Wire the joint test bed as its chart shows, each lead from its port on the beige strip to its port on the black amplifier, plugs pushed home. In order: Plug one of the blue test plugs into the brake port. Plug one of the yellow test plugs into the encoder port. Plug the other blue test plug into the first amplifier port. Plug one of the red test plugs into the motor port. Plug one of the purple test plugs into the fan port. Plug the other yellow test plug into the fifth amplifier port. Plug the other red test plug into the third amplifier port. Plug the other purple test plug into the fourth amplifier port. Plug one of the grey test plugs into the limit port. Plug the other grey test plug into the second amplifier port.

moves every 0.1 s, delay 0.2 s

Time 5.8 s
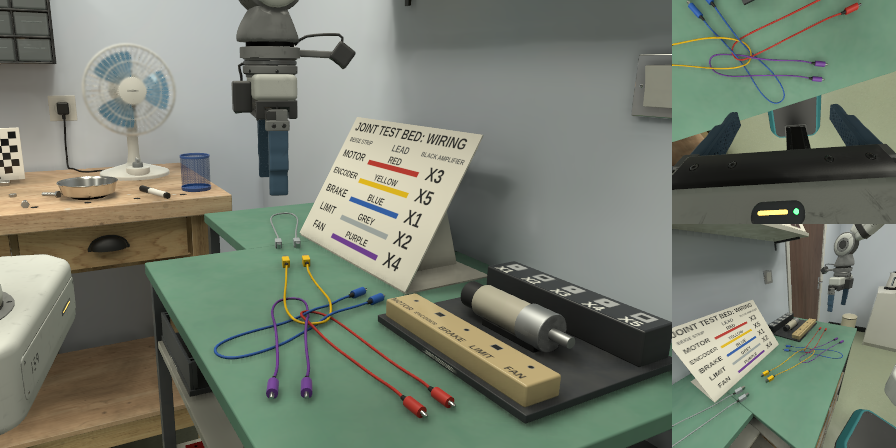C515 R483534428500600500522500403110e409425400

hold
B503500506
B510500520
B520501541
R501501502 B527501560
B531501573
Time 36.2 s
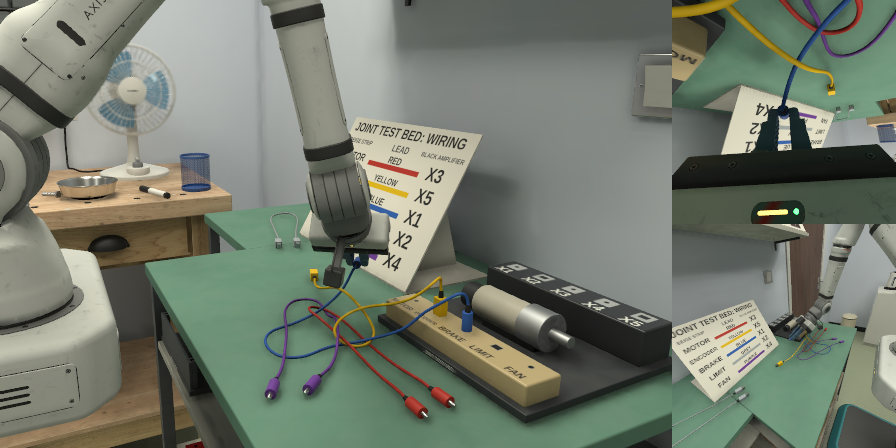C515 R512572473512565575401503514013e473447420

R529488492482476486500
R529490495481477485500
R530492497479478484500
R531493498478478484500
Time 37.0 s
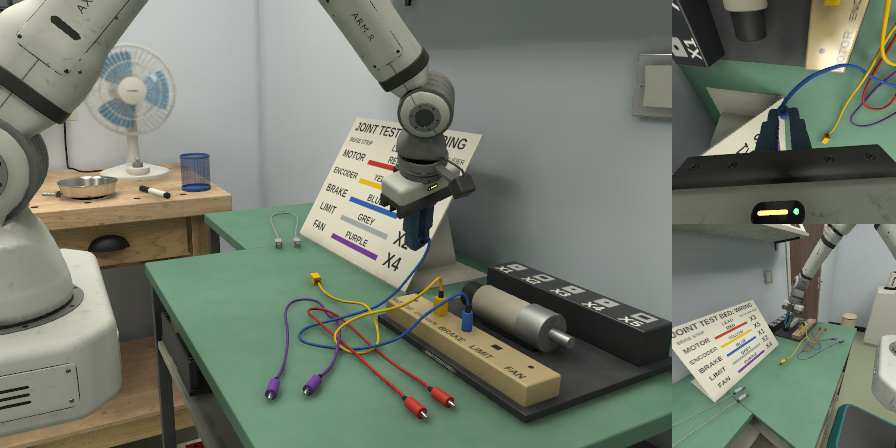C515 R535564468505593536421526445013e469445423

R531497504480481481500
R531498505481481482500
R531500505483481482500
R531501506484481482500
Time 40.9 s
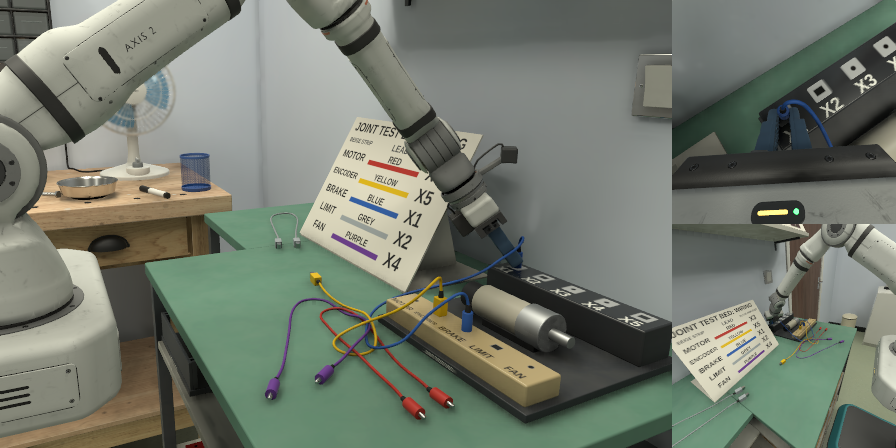C515 R575574476561579499497500400013e480464442

hold
hold
hold
R499498500
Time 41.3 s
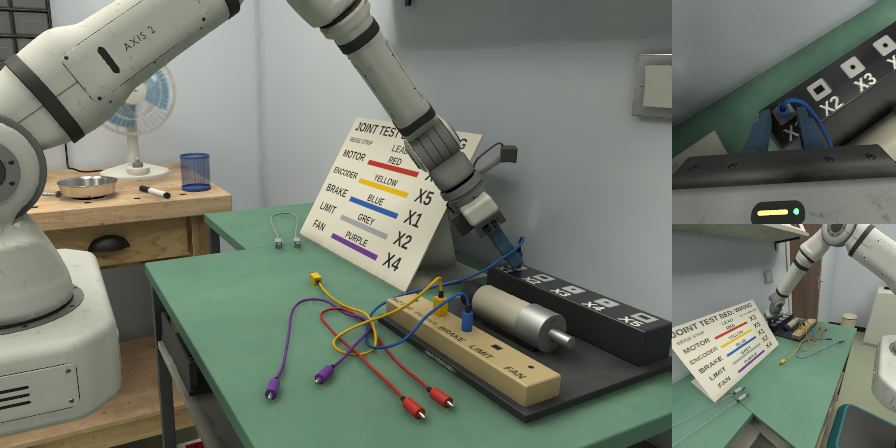C515 R575574476560580499497500400031e480464442

R493490500
R485479500500499500500
R474462500501498499500
R466450499502498498500
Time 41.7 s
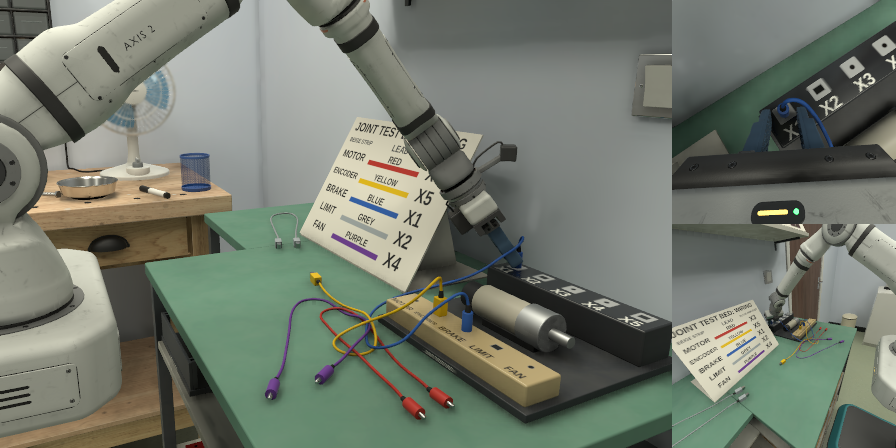C515 R574572476560580499498500400031e479462441

R461445493503502498500
R459451482504507498500
R464471463504514500500
R470491445503520501500
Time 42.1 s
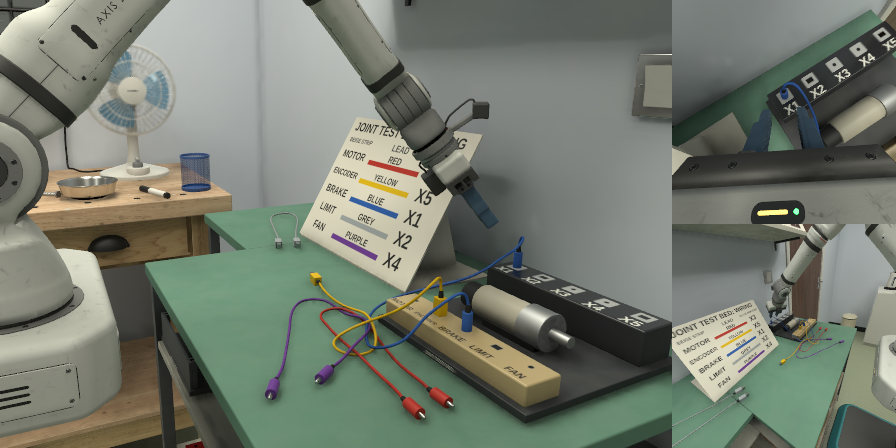C515 R561554475562578501499503400031e465447436

R477507435502525503500
R479515433502526503500
R481521433501527502500
R482524433500527502500
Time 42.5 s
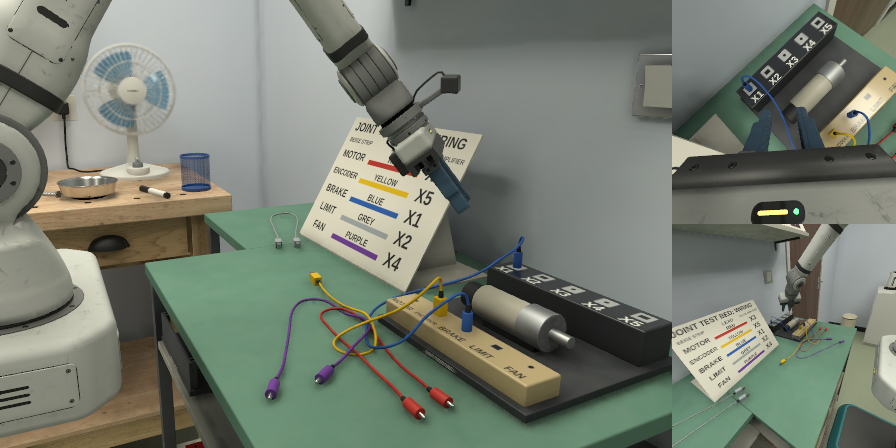C515 R548548456561579490474508404031e454437427

R483528435500527502500
R484532437499527501500
R484536440498527501500
R486540445497525501500
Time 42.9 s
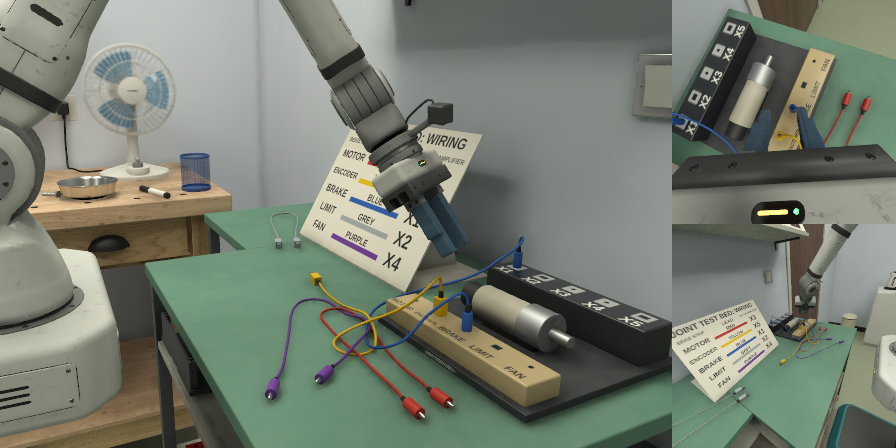C515 R541557429551581470441508420031e457437422

R488544454497521502500
R490545465496516503500
R494537480497510503500
R497525491498504503500
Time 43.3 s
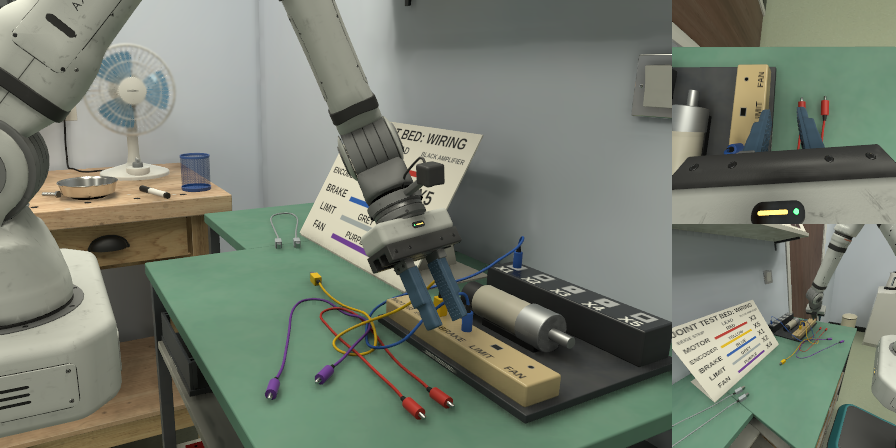C515 R535573407536580453417505445031e470445420

R499511498
hold
hold
R500500500
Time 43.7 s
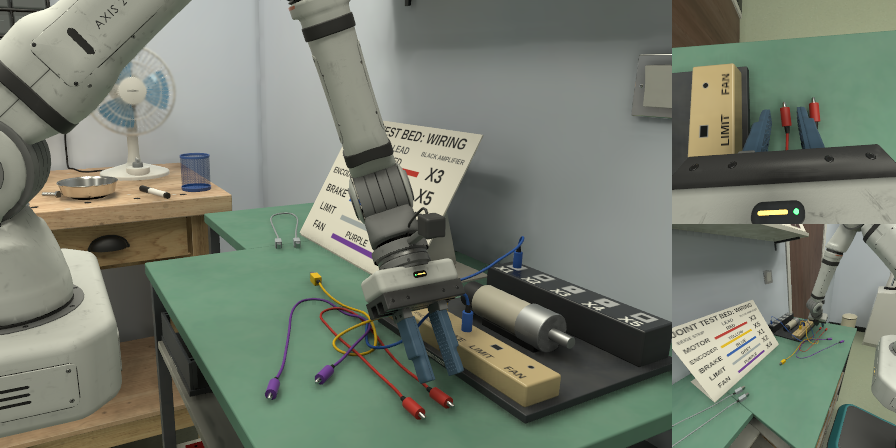C515 R533584401528580447412500453031e479453421

hold
R500503499
R499506498500499500500
R499510498500498500500
R499513499
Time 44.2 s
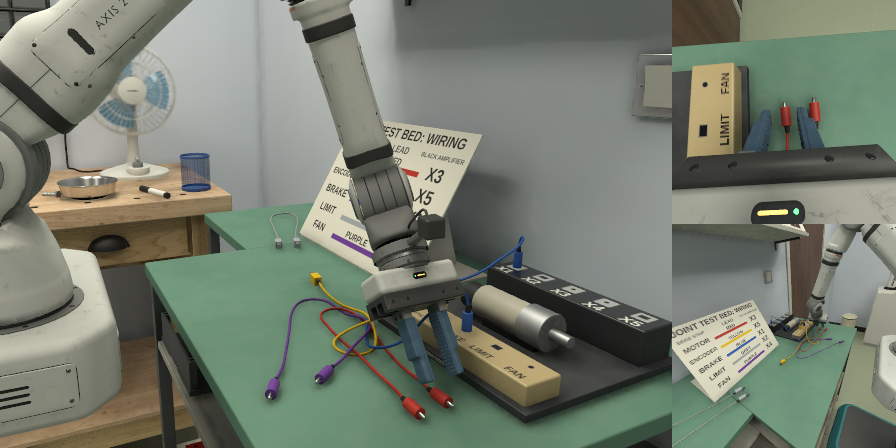C515 R533585401528580447412500452031e479453421

R500511500500499499500
R501508500
hold
hold
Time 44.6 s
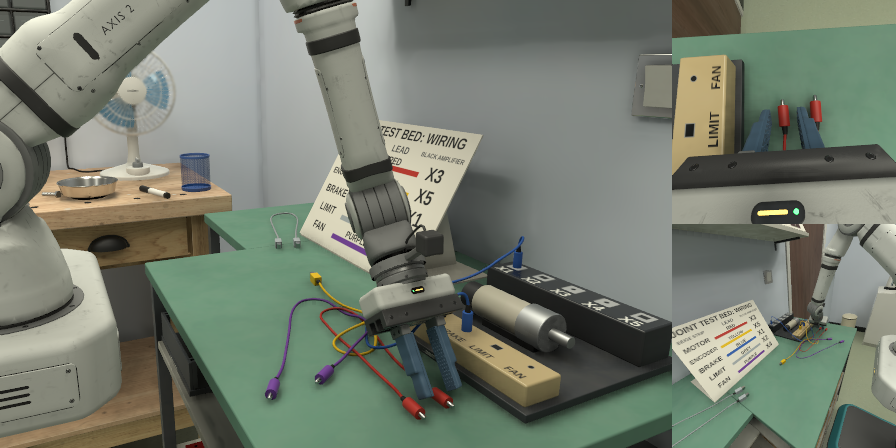C515 R533589401530580448413500451031e482456421

hold
R499499500500500500469
hold
R500500500
hold
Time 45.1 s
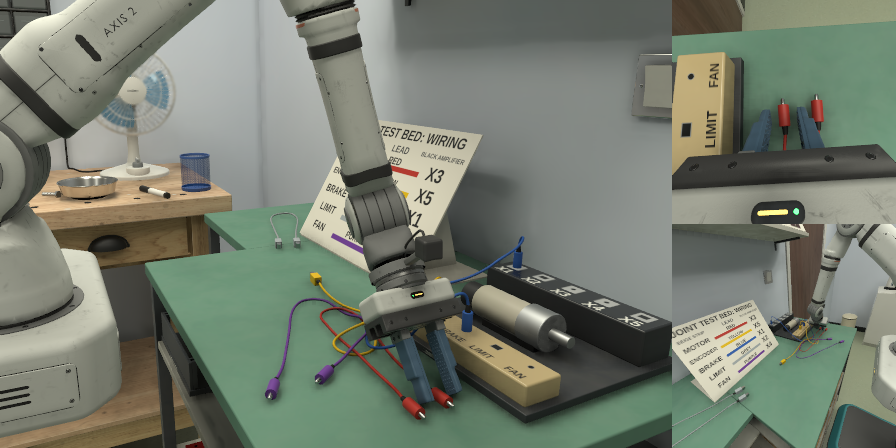C515 R533590400530580448413501450031e482457421

hold
hold
hold
hold
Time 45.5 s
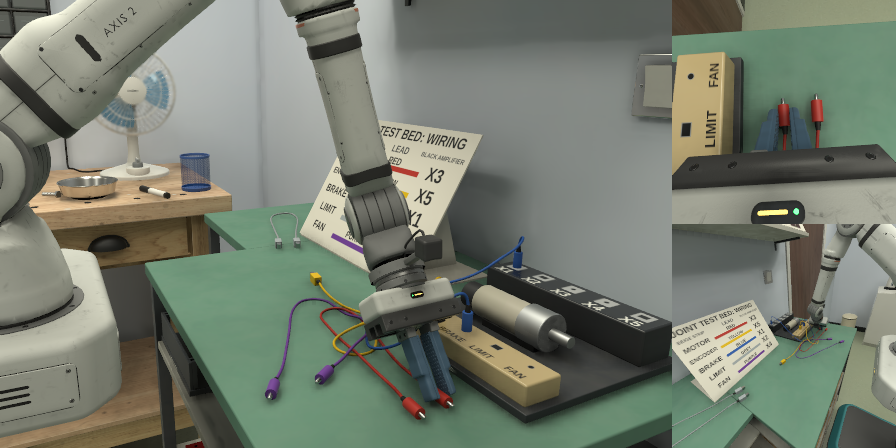C515 R533590400530580448413500450013e482457421

hold
hold
R500489501499498500500
R500478503497494501500
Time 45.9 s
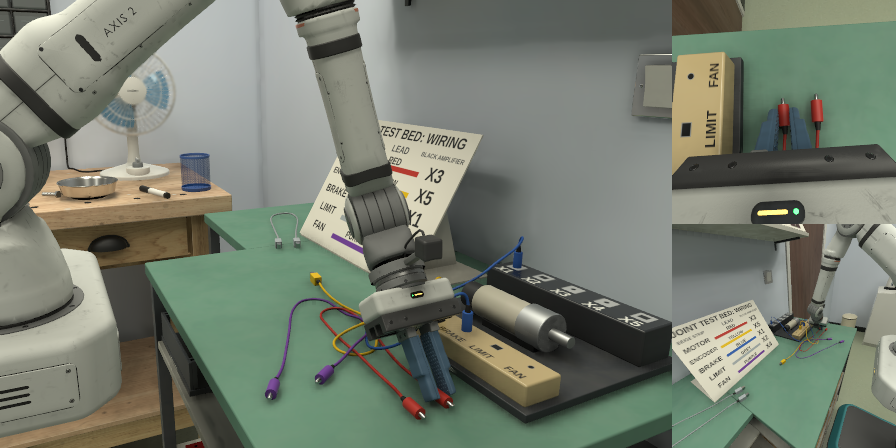C515 R533590400530580448413500450013e482457421

R499469507491485507500
R499468511485476514500
R500471515481471519500
R500475517480470521500
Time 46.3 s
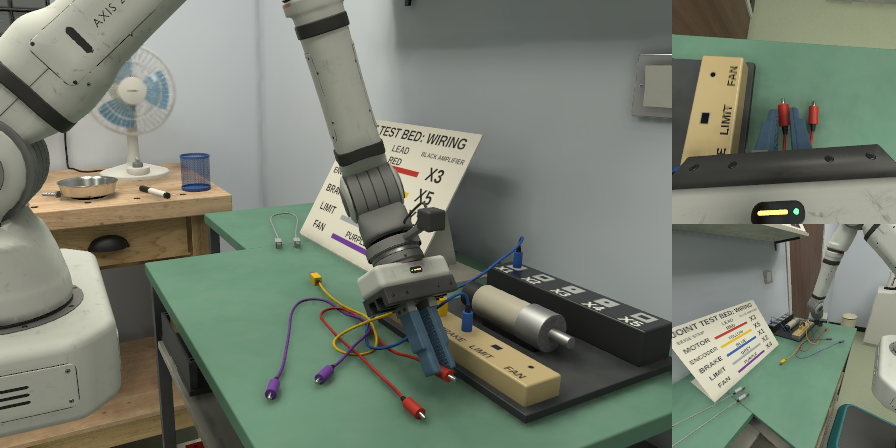C515 R533581402533577446422491439013e477452422

R500479519480471522500
R500481522480471523500
R499483524481472524500
R499485525481472525500
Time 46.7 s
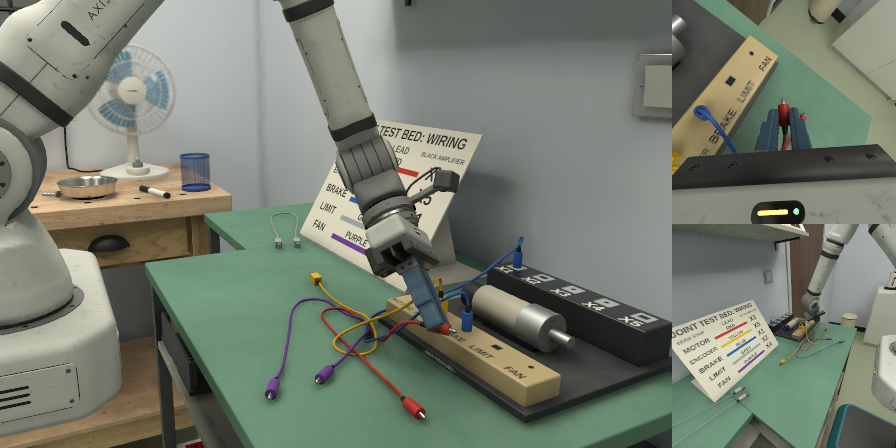C515 R533571410535572440461453421013e471448426

R500487525481473526500
R500489526481473527500
R500490528482474528500
R499491528482474529500
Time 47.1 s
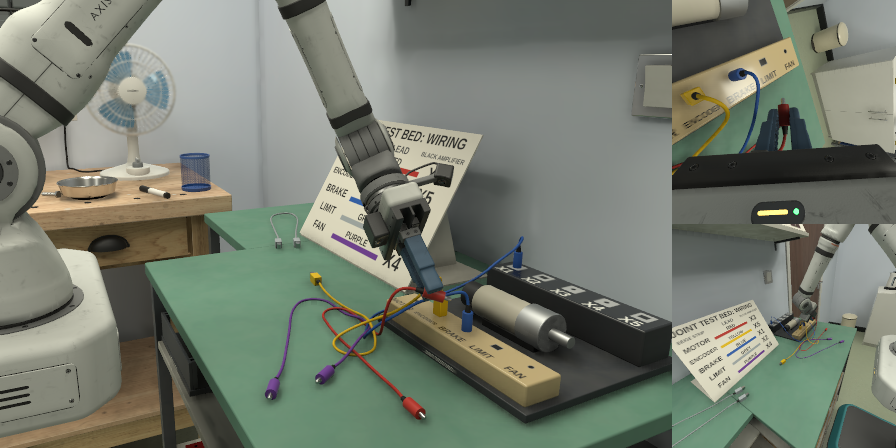C515 R533565420534568435513428432013e468448432

R499494528483475530500
R499496529483476530500
R500498529484476531500
R500500529485477532500
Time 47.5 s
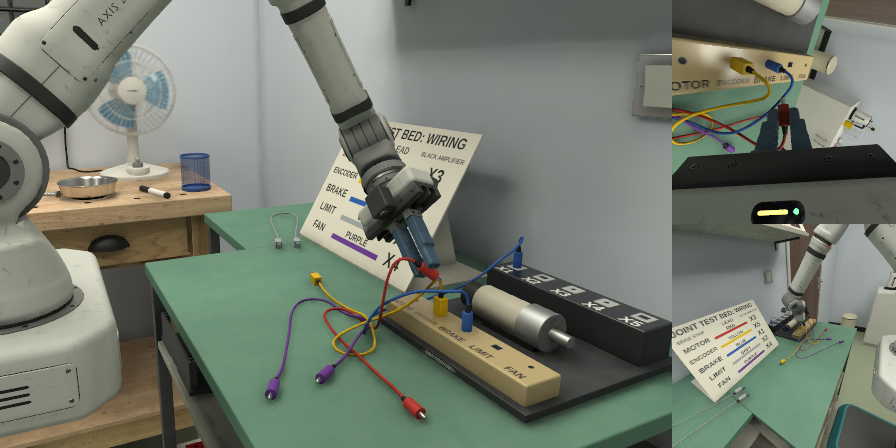C515 R532562432531565431563431464013e467450439

R499505528486478532500
R499509527487479533500
R500516523488481532500
R500521519490484528500
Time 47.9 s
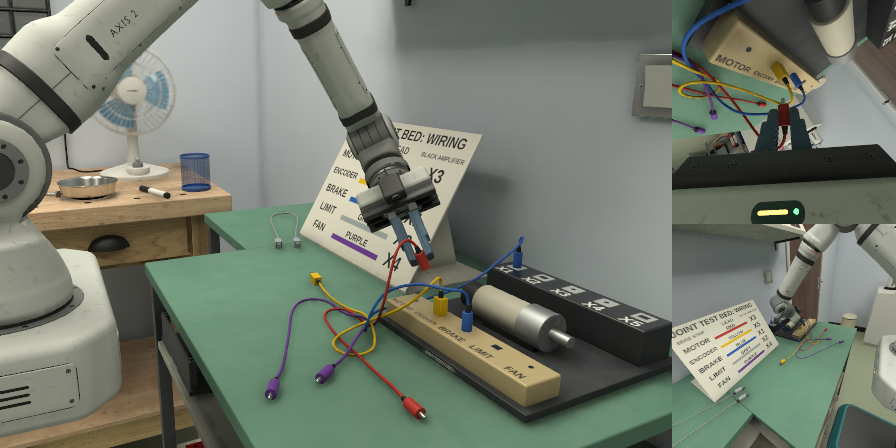C515 R532563444526563427593464501013e468456447

R500522511493490519500
R499519505496495509500
R500511501
hold
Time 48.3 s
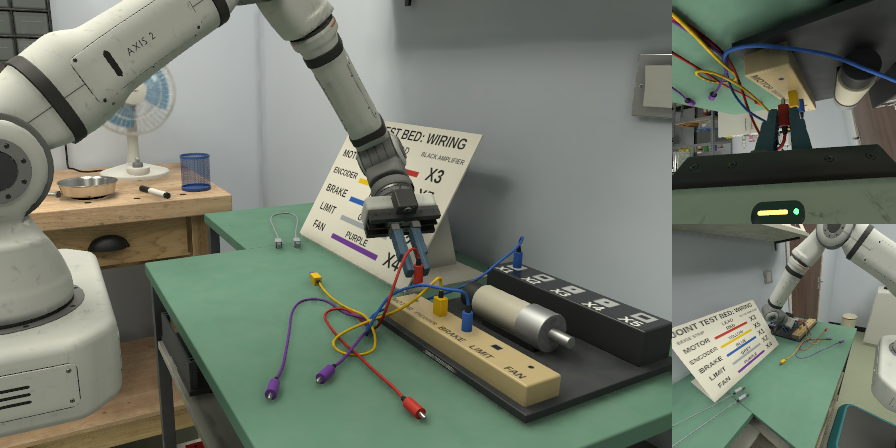C515 R532571451518561423598499522013e473466454

R500500500500500500500
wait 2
R499501501
R499503503500500501500
R499505504
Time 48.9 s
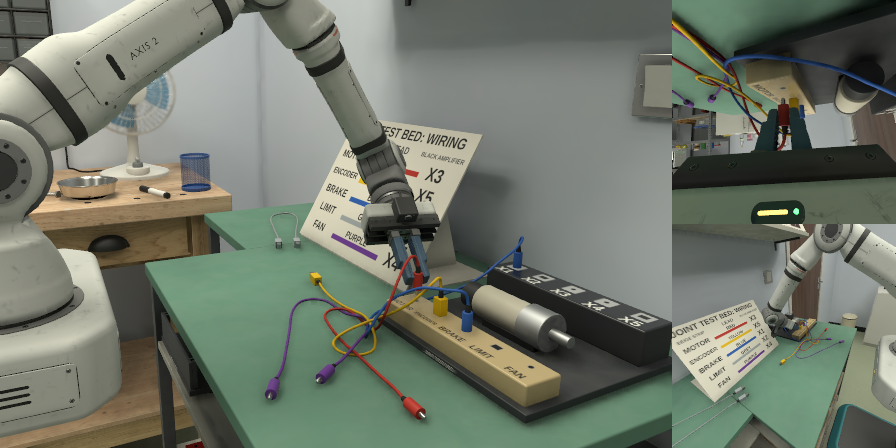C515 R532573451518560423597500523013e474468456

R500505503
R500505501
R500505500
R500506500
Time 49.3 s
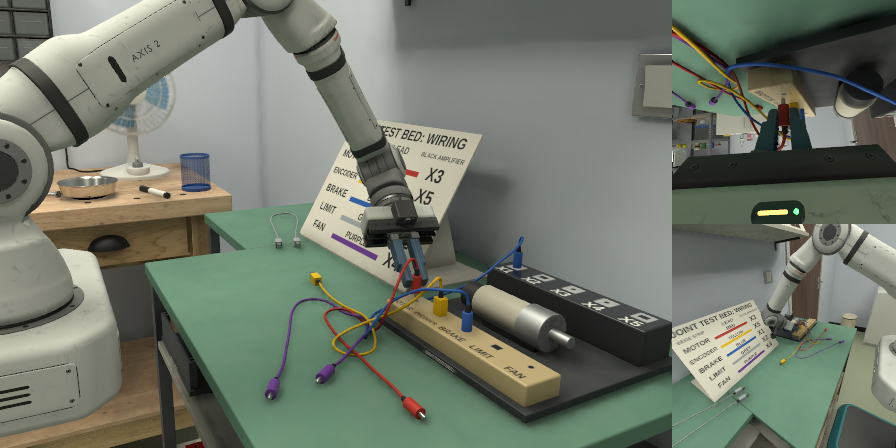C515 R532575452518561422597501523013e475470457

R499506500
R499506500
R499508500
R499509500
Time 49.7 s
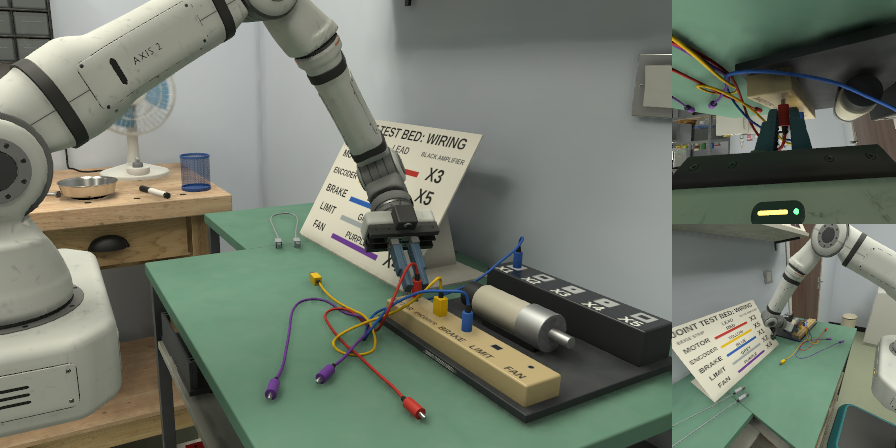C515 R532577452518560422597500523013e475471457

R499510500
R499510499
R499509499
hold
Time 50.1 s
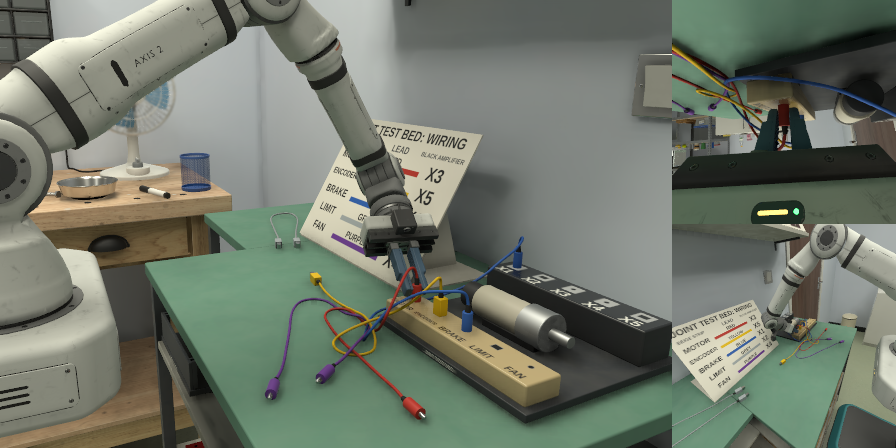C515 R532578452519560422597500523013e476473458

R501501500500500500500
hold
hold
hold
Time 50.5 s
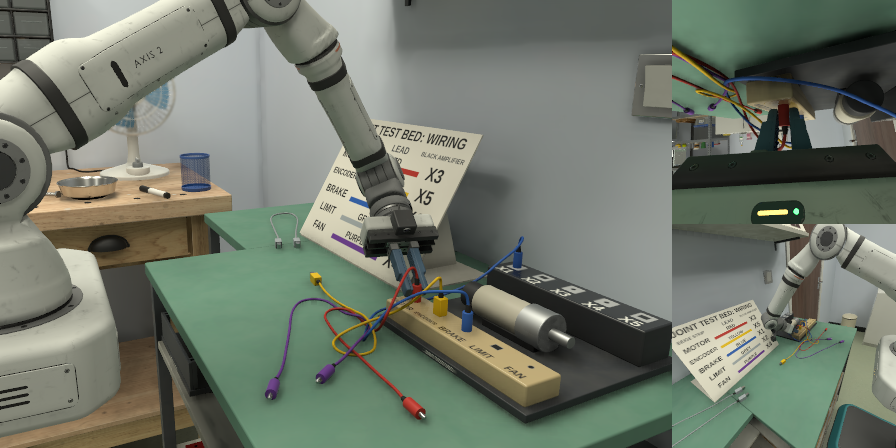C515 R532578452519559421597500523013e476473458

hold
hold
R501499500
R501498500500500500518
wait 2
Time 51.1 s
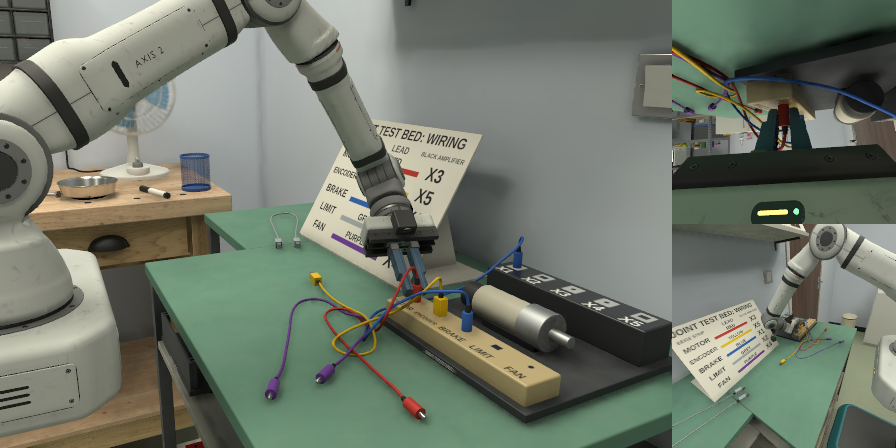C515 R532578452519559422597500523013e476473458

R500499500
R499498502
R497492509501498499500
R495483519503496498500
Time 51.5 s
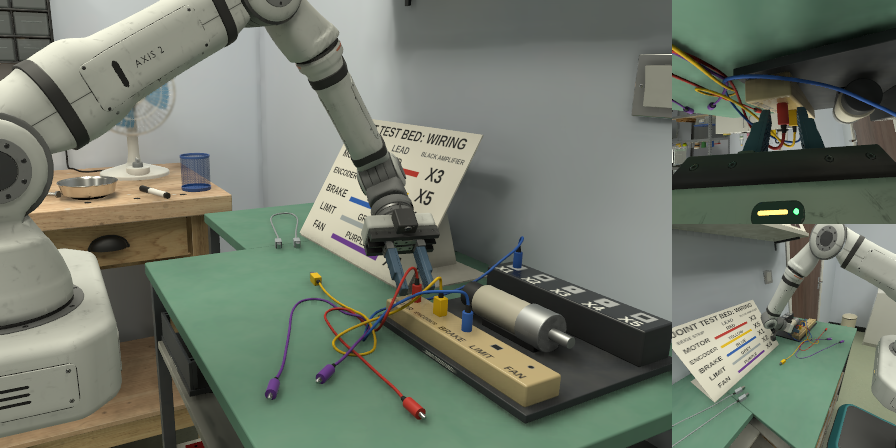C515 R532578452519559421597500523031e476473458

R492470534505493496500
R488461543506492494500
R481458538509496493500
R475463519511503495500
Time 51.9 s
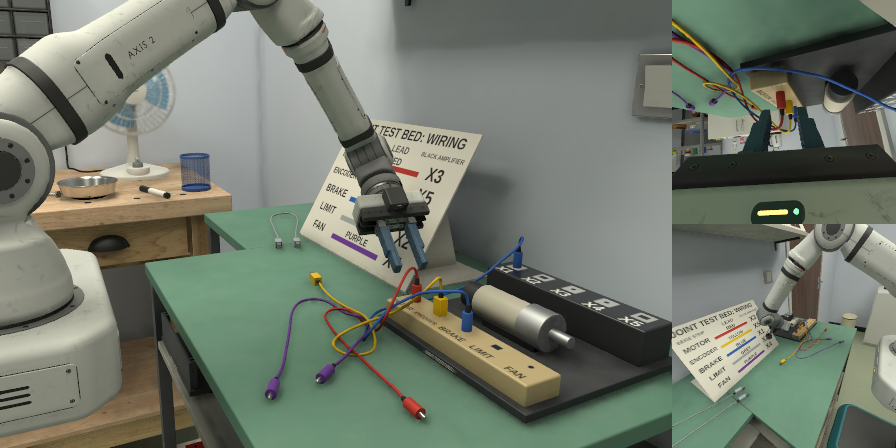C515 R530569462527562426595495530031e471468459

R473482483509512499500
R473502452506520502500
R475516436504525504500
R476520433503528505500
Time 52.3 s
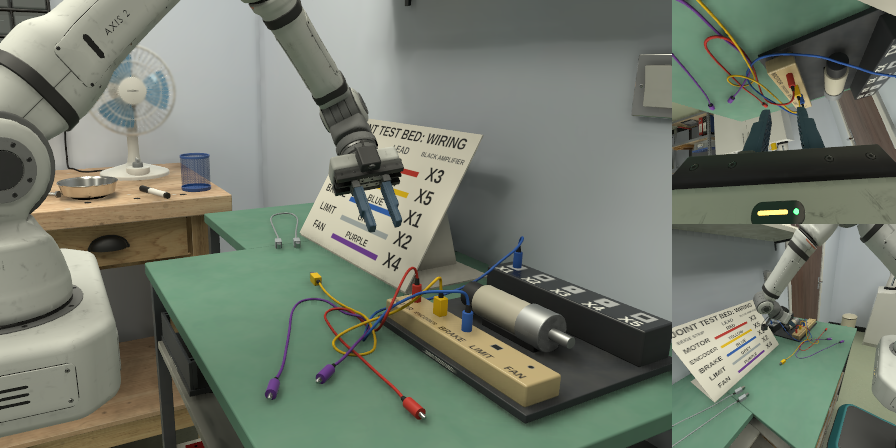C515 R520558464525569432597486521031e459455456

R477525435502530505500
R478529438502531505500
R481534446500528505500
R485536458499523505500
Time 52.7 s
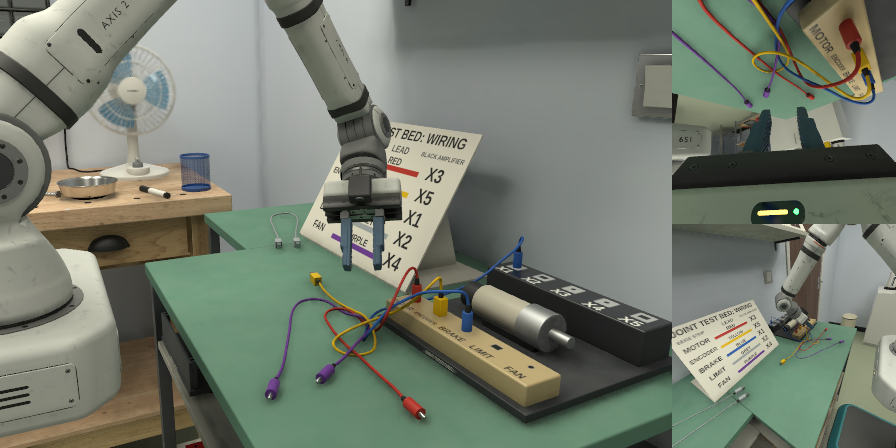C515 R510567438493573432598492481031e466452444

R491532475498514504500
R496524490499506503500
R499512498499502502500
hold
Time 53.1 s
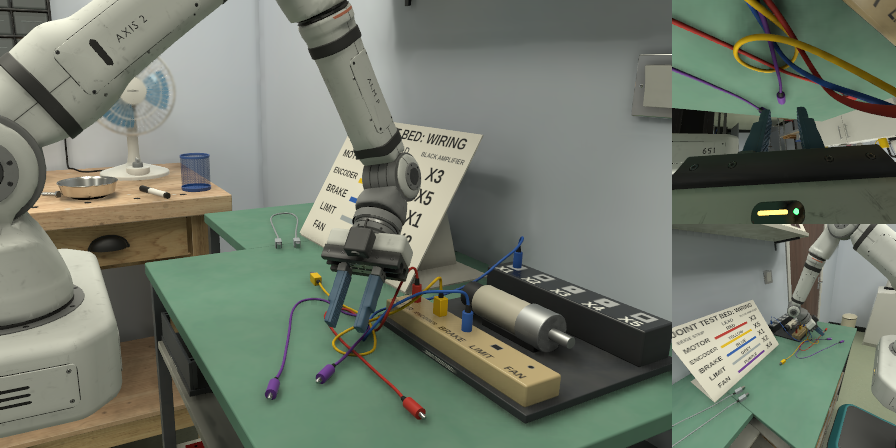C515 R505580423470571436589497455031e478459437

R500500499
hold
hold
R498501496
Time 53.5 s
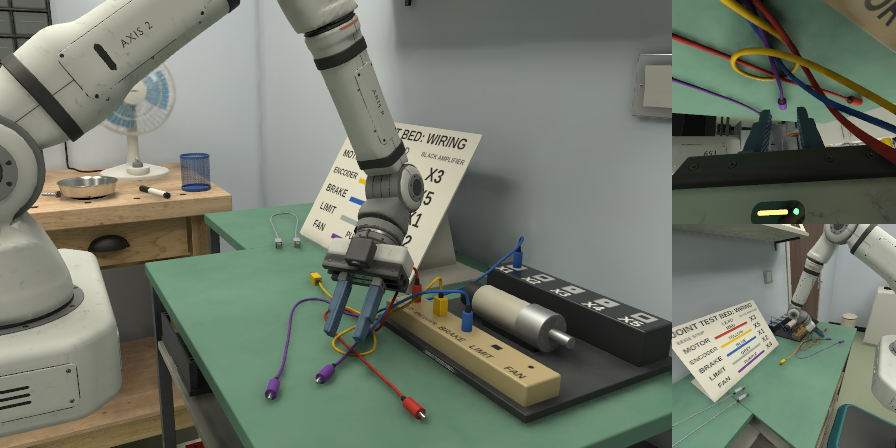C515 R505582423468570436589498454031e481462437

R495502491
R491504483501500500500
R488506478
R488511480
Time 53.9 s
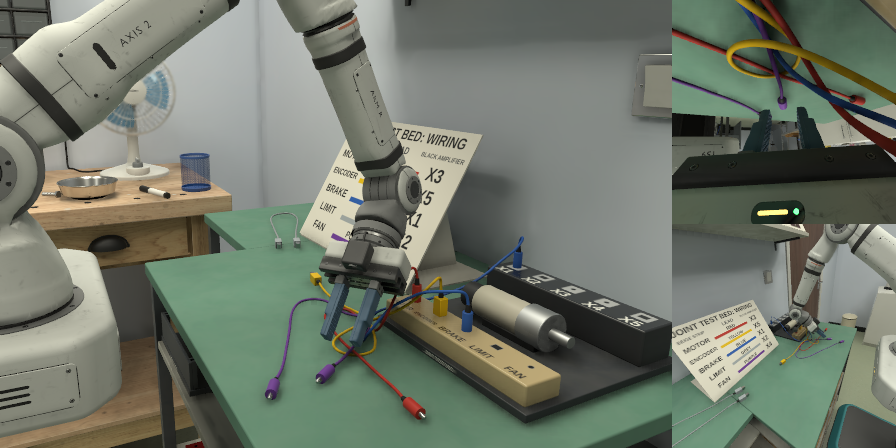C515 R503583420468570436589498454031e481461437

R492515486
R496514493
R499510497
R500505499
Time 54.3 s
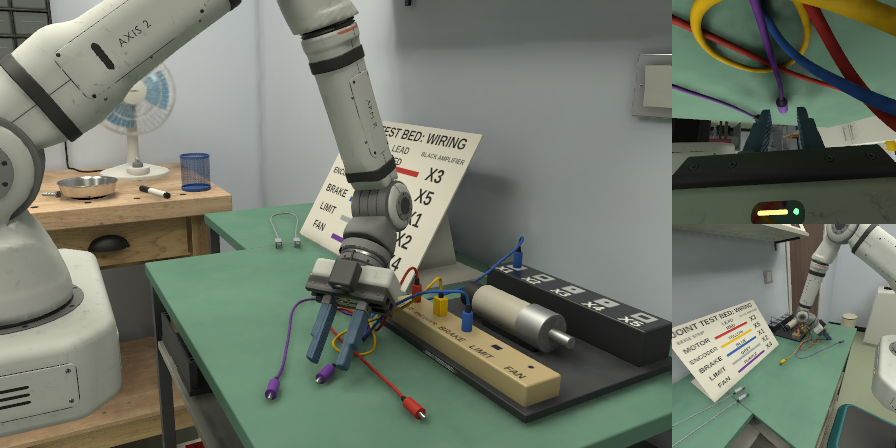C515 R500588413468570437589499454031e482461434

R500502500
hold
R500500500500500500469
hold
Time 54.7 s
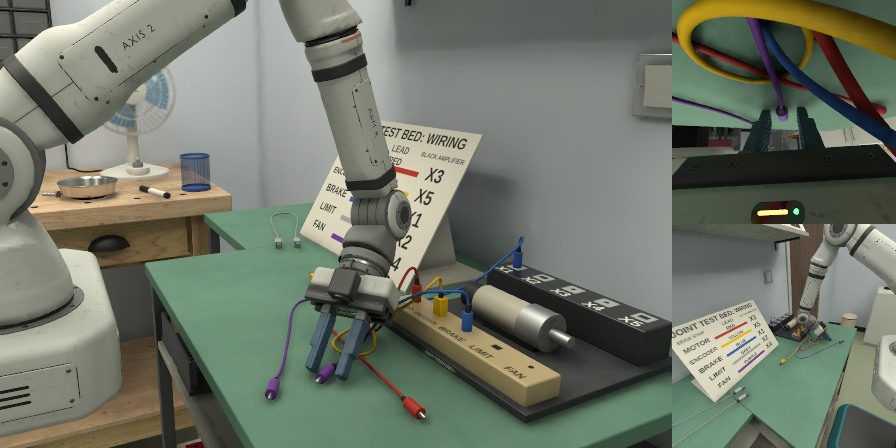C515 R499590413468570437589499454031e484463434

hold
hold
R499499500
hold
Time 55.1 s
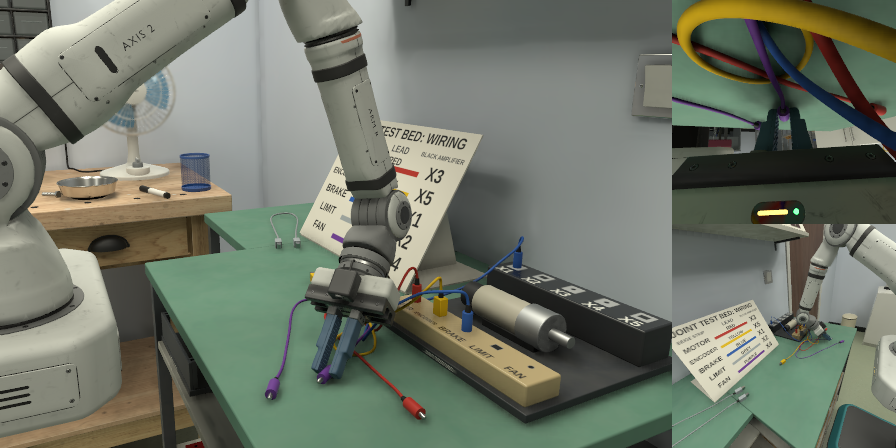C515 R500590413468570437589499454013e484463434

hold
R500500500
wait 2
R502489500502500499500
R505478499505502498500
R512471497514506499500
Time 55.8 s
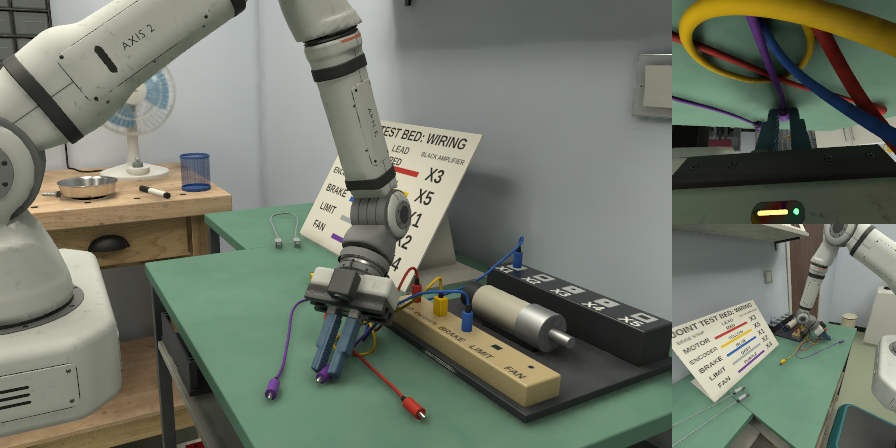C515 R499590413468570437589499454013e484463434

R520472496522510501500
R528476495527511502500
R530481495529510501500
R531485495529507498500
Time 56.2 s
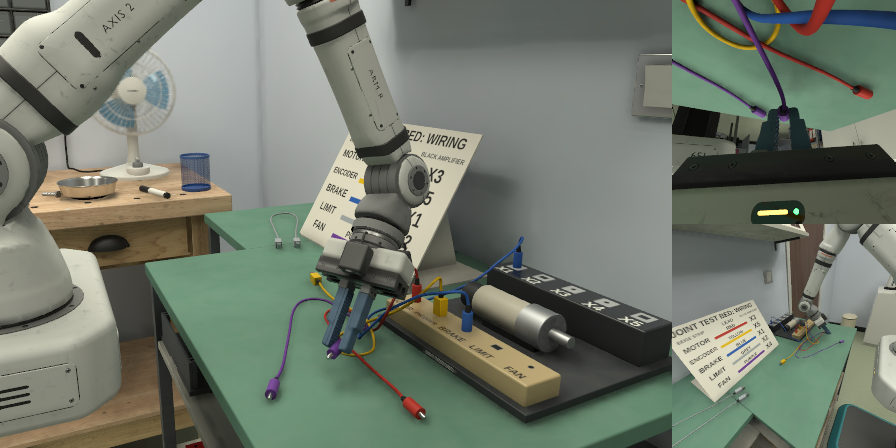C515 R504580412465581453585507448013e478453424

R533487494530505496500
R534488494530503493500
R536489494530501490500
R536490494528500487500
